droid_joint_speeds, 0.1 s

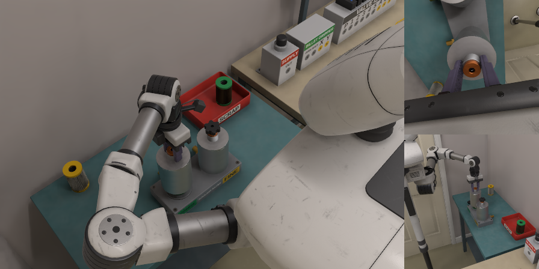R joints -70 106 82 129 73 86 -145, 601 16 214, 0 0 -100, -100 8 0, 32. Torso joints 669. Base. Camera 63 400 1091, 46 -42 -78, -71 -70 -4

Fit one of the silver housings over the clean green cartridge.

[0.00, -0.02, 0.05, 0.02, 0.05, -0.03, -0.01, 1.00, 0.000, 0.000, 0.000, 0.00]
